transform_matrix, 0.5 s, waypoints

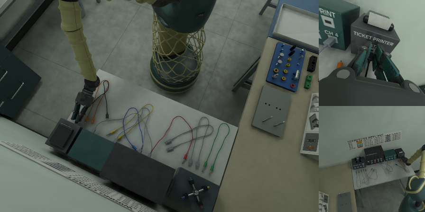R 540 -906 63, 69 -65 -32, -69 -72 0, 15. Base. Camera 983 -580 1175, -30 13 -95, 34 94 2
matrix: 0.227 -0.691 0.687 0.540 -0.221 -0.723 -0.654 -0.906 0.948 -0.003 -0.317 0.063; gripper: 0.015
base: 0.000 0.000 0.000

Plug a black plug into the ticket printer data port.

matrix: 0.227 -0.691 0.686 0.541 -0.220 -0.723 -0.655 -0.905 0.949 -0.003 -0.316 0.067; gripper: 0.008
